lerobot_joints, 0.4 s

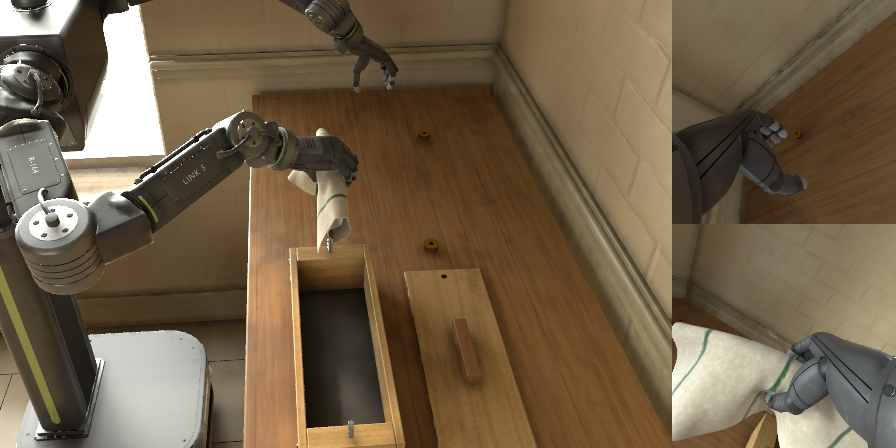R joints 58 72 -58 122 47 -46 60, 547 -230 222, 33 30 -89, 93 6 36, 30, tips 12 14 104, 18 61 106, 3 54 104, -10 55 102, -23 52 91. L joints 98 34 -106 81 63 -61 67, 662 181 163, 0 1 -100, -99 -17 0, 57, tips 13 -4 104, 18 -74 105, 3 -74 105, -11 -75 102, -24 -76 91. Torso joints 742. Base. Camera 474 -1210 893, 6 78 -62, 100 -8 0
{"right_j1.pos": 58.2, "right_j2.pos": 71.7, "right_j3.pos": -57.6, "right_j4.pos": 122.2, "right_j5.pos": 46.8, "right_j6.pos": -45.6, "right_j7.pos": 59.8, "right_grip.pos": 38, "right_thumb_x.pos": 12.5, "right_thumb_y.pos": 14.5, "right_thumb_z.pos": 103.8, "right_index_x.pos": 17.9, "right_index_y.pos": 61.3, "right_index_z.pos": 105.7, "right_middle_x.pos": 2.9, "right_middle_y.pos": 53.8, "right_middle_z.pos": 104.4, "right_ring_x.pos": -10.3, "right_ring_y.pos": 54.8, "right_ring_z.pos": 102.1, "right_little_x.pos": -23.4, "right_little_y.pos": 52.3, "right_little_z.pos": 91.5, "left_j1.pos": 97.6, "left_j2.pos": 34.4, "left_j3.pos": -106.0, "left_j4.pos": 81.3, "left_j5.pos": 63.3, "left_j6.pos": -61.0, "left_j7.pos": 67.1, "left_grip.pos": 71, "left_thumb_x.pos": 12.7, "left_thumb_y.pos": -4.3, "left_thumb_z.pos": 104.1, "left_index_x.pos": 17.9, "left_index_y.pos": -74.5, "left_index_z.pos": 105.1, "left_middle_x.pos": 3.3, "left_middle_y.pos": -74.2, "left_middle_z.pos": 105.1, "left_ring_x.pos": -10.9, "left_ring_y.pos": -74.8, "left_ring_z.pos": 102.5, "left_little_x.pos": -23.5, "left_little_y.pos": -76.4, "left_little_z.pos": 91.1, "t1.pos": 742.4, "forward.pos": 0.0, "left.pos": 0.0, "turn_left.pos": 0.0}

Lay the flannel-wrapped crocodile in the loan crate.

{"right_j1.pos": 56.6, "right_j2.pos": 81.1, "right_j3.pos": -57.8, "right_j4.pos": 115.0, "right_j5.pos": 61.7, "right_j6.pos": -32.0, "right_j7.pos": 44.6, "right_grip.pos": 19, "right_thumb_x.pos": 13.2, "right_thumb_y.pos": 28.0, "right_thumb_z.pos": 102.1, "right_index_x.pos": 17.0, "right_index_y.pos": 49.8, "right_index_z.pos": 103.9, "right_middle_x.pos": 3.1, "right_middle_y.pos": 51.2, "right_middle_z.pos": 103.5, "right_ring_x.pos": -10.7, "right_ring_y.pos": 53.6, "right_ring_z.pos": 102.1, "right_little_x.pos": -23.4, "right_little_y.pos": 52.3, "right_little_z.pos": 91.5, "left_j1.pos": 97.6, "left_j2.pos": 34.4, "left_j3.pos": -106.0, "left_j4.pos": 81.3, "left_j5.pos": 63.3, "left_j6.pos": -61.0, "left_j7.pos": 67.1, "left_grip.pos": 72, "left_thumb_x.pos": 12.8, "left_thumb_y.pos": -4.3, "left_thumb_z.pos": 104.1, "left_index_x.pos": 18.0, "left_index_y.pos": -74.6, "left_index_z.pos": 104.7, "left_middle_x.pos": 3.3, "left_middle_y.pos": -74.3, "left_middle_z.pos": 105.1, "left_ring_x.pos": -10.9, "left_ring_y.pos": -74.8, "left_ring_z.pos": 102.4, "left_little_x.pos": -23.3, "left_little_y.pos": -75.6, "left_little_z.pos": 92.0, "t1.pos": 742.4, "forward.pos": 0.0, "left.pos": -0.1, "turn_left.pos": 0.0}
